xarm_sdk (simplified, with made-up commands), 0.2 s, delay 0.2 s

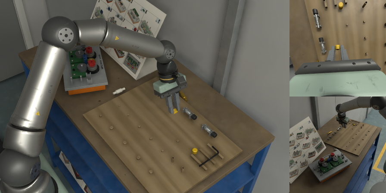R 596 -26 77, -2 -33 -94, -100 8 -1, 17. Base. Camera -39 -680 1040, 43 56 -71, 80 -60 0
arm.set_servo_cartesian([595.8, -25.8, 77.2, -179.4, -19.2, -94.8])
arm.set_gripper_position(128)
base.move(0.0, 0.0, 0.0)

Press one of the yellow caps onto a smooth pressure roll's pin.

arm.set_servo_cartesian([552.9, 29.6, 49.0, -180.1, -40.4, -85.8])
arm.set_gripper_position(63)
base.move(0.0, -0.1, 0.0)
